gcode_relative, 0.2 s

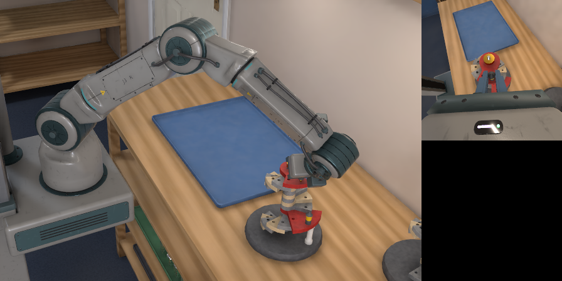R 502 -328 241, 23 67 -71, 95 -33 0, 15. Base. Camera -186 -1152 1024, 40 73 -56, 89 -46 3

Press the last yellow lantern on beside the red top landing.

G91 G1 X0.1 Y-0.1 Z-3.4 A0.0 B0.0 C0.0 S0.0
